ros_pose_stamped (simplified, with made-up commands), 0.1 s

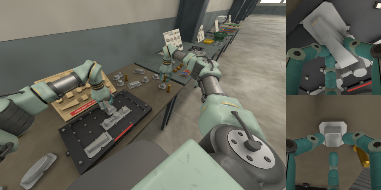R 551 -552 35, 0 0 -100, -100 3 0, 34, tips 0 -25 146, 22 13 146, -22 13 147. L 529 -66 48, 0 0 -100, 12 -99 0, 18, tips 0 27 147, 6 -10 142, -6 -10 142. Base. Camera 97 -49 495, 61 -40 -69, -55 -84 0
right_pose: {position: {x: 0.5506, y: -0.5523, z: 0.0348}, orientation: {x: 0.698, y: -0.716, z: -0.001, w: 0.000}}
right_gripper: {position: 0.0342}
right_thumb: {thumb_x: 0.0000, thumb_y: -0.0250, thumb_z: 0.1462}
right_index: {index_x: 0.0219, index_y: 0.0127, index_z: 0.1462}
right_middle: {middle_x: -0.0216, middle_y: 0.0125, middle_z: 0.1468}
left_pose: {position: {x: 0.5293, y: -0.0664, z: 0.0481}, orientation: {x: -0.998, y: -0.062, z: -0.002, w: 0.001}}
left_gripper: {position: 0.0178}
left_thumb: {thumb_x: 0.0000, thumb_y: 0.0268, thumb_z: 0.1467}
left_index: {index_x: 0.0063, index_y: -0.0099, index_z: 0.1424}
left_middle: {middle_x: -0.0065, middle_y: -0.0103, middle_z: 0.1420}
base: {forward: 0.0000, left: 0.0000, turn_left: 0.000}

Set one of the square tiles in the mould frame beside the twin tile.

right_pose: {position: {x: 0.5502, y: -0.5513, z: 0.0358}, orientation: {x: 0.698, y: -0.716, z: -0.001, w: 0.000}}
right_gripper: {position: 0.0338}
right_thumb: {thumb_x: 0.0000, thumb_y: -0.0251, thumb_z: 0.1462}
right_index: {index_x: 0.0220, index_y: 0.0127, index_z: 0.1462}
right_middle: {middle_x: -0.0224, middle_y: 0.0126, middle_z: 0.1470}
left_pose: {position: {x: 0.5299, y: -0.0653, z: 0.0497}, orientation: {x: -0.998, y: -0.062, z: -0.002, w: 0.000}}
left_gripper: {position: 0.0034}
left_thumb: {thumb_x: 0.0000, thumb_y: -0.0103, thumb_z: 0.1238}
left_index: {index_x: 0.0054, index_y: 0.0160, index_z: 0.1334}
left_middle: {middle_x: -0.0065, middle_y: 0.0157, middle_z: 0.1330}
base: {forward: -0.0001, left: 0.0001, turn_left: 0.000}
